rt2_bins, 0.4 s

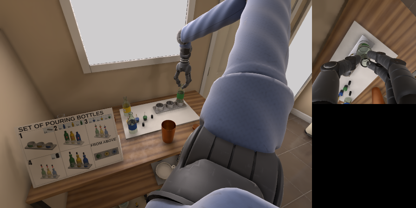R 440 -964 201, -1 0 -100, -100 7 1, 13, tips 0 -18 176, 15 17 178, -15 18 178. Base. Head -57 36. Camera 101 -85 704, 44 -67 -59, -84 -54 0

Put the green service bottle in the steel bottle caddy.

0 128 128 125 128 128 93 255 128 128 128 128 128 128 128 128 128 128 128 128 128 128
